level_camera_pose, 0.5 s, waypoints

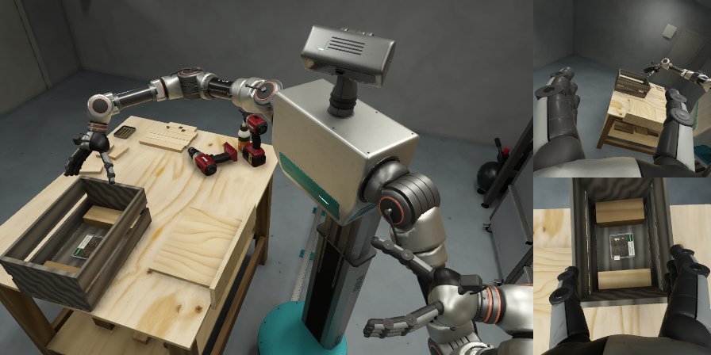R -555 808 936, -14 82 -56, -97 -1 23, 126, tips 0 -76 145, 23 74 146, 0 74 147, -23 74 147. L 209 521 349, -97 7 24, 21 -25 94, 126, tips 0 76 145, 23 -74 147, 0 -74 147, -23 -74 147. Base. Camera 1993, 3 65 76, 100 -4 0
R361702484486582444403499523126t500500500i500500500m500500500r500500500 L552630337403507524521475594126t500500500i500500500m500500500r500500500 B500500500

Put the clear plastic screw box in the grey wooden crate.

R361699486486579440403500523126i500499500
